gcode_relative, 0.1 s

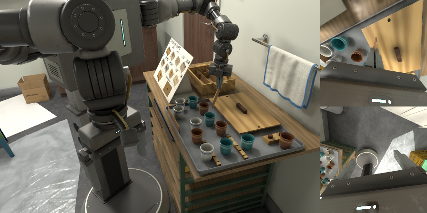R 543 -275 359, 0 0 -100, 0 -100 0, 110. L 295 526 138, 0 -1 -100, 93 37 0, 2. Base. Camera 863 -449 718, -62 58 -53, 71 70 -7

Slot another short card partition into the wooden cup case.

T2 G91 G1 X-2.7 Y18.5 Z0.3 A-0.1 B0.0 C-3.6 S0.0
